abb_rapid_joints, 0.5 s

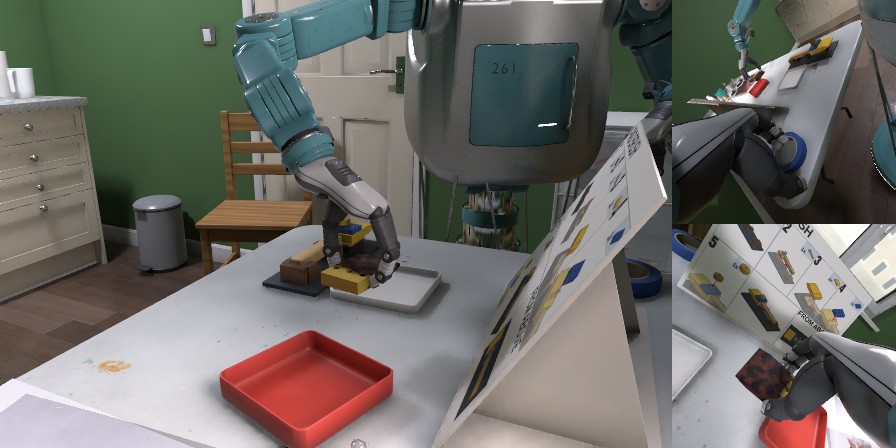R joints 72 57 -77 69 109 -49 -50, 567 -360 846, 0 0 -100, 66 75 0, 51, tips 15 12 124, 21 78 125, 4 78 125. L joints 8 29 -15 141 49 -92 -18, 322 140 878, 0 0 -100, -45 89 0, 56, tips 15 -11 124, 21 -82 125, 4 -82 125. Torso joints 291. Base. Camera 1181 -417 1098, -95 5 -30, 6 100 -2
T_ROB_R: MoveAbsJ [71.7,57.0,-77.2,69.4,108.7,-48.8,-50.5], vmax, fine, tool0;
T_ROB_R: g_MoveTo 50.7;
T_ROB_R: Set_thumb [15.5,12.4,124.3];
T_ROB_R: Set_index [21.4,77.9,125.2];
T_ROB_R: Set_middle [4.3,78.2,124.8];
T_ROB_L: MoveAbsJ [8.1,28.9,-14.8,141.3,49.3,-92.4,-17.7], vmax, fine, tool0;
T_ROB_L: g_MoveTo 55.7;
T_ROB_L: Set_thumb [15.0,-11.5,124.1];
T_ROB_L: Set_index [21.1,-82.0,125.0];
T_ROB_L: Set_middle [4.0,-82.4,125.2];
Set_torso [291.4];
Set_base [0.0,0.0,0.0];

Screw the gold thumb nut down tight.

T_ROB_R: MoveAbsJ [75.2,55.0,-82.9,64.6,101.6,-39.6,-30.3], vmax, fine, tool0;
T_ROB_R: g_MoveTo 35.6;
T_ROB_R: Set_thumb [16.9,32.4,121.3];
T_ROB_R: Set_index [21.0,67.1,123.6];
T_ROB_R: Set_middle [4.5,70.4,122.9];
T_ROB_L: MoveAbsJ [8.2,28.9,-14.8,141.3,49.3,-92.5,-17.6], vmax, fine, tool0;
T_ROB_L: g_MoveTo 55.5;
T_ROB_L: Set_thumb [15.1,-11.3,124.1];
T_ROB_L: Set_index [21.0,-81.6,125.1];
T_ROB_L: Set_middle [4.1,-81.8,125.2];
